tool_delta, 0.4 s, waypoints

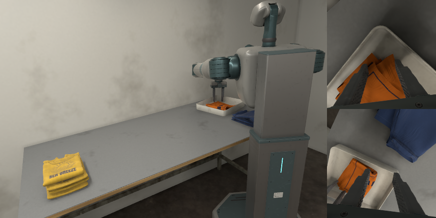R 521 445 1565, -13 97 18, -53 9 -84, 50. L 427 636 1868, -2 100 0, 100 2 2, 59. Base. Camera 665, -3 34 94, 100 8 0

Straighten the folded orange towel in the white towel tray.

R500499500500500500499 L498498506500500505493 B500500500
